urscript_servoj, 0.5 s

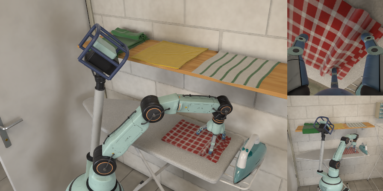R joints -1 25 64 9 85 48, 548 44 903, -13 15 -98, 65 -74 -20, 142, tips 0 -82 146, 71 38 147, -72 38 147. Torso joints 73. Camera 116 -1027 1866, 7 86 -50, 99 -12 -7
servoj([-0.0101, 0.4347, 1.1178, 0.1512, 1.4897, 0.8385])
rq_move(0)
set_thumb([0.000, -0.082, 0.146])
set_index([0.071, 0.038, 0.147])
set_middle([-0.072, 0.038, 0.147])
set_torso([0.073])

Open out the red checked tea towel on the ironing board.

servoj([0.0398, 0.5630, 0.9056, 0.1567, 1.5932, 0.7656])
set_index([0.070, 0.044, 0.147])
set_middle([-0.070, 0.044, 0.147])
